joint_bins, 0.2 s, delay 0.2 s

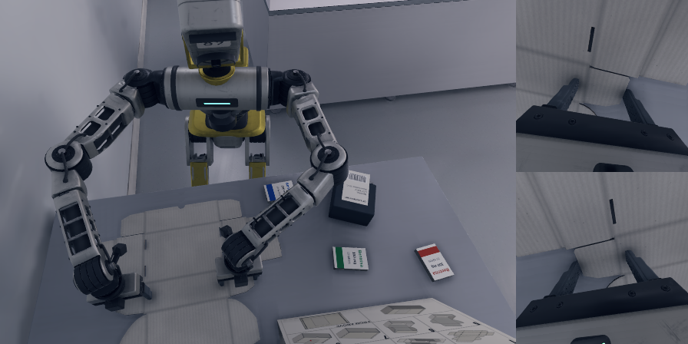R joints 90 28 -100 57 -82 81 -163, 580 -218 15, -1 5 -100, -18 98 5, 82. L joints 94 16 -106 70 100 -76 63, 529 62 14, 1 -4 -100, -18 98 -4, 81. Torso joints 289. Base. Camera 787 101 887, -57 2 -82, 1 100 1

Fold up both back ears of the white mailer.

133 122 125 134 123 132 142 184 133 129 127 130 128 119 128 185 128 128 128 128
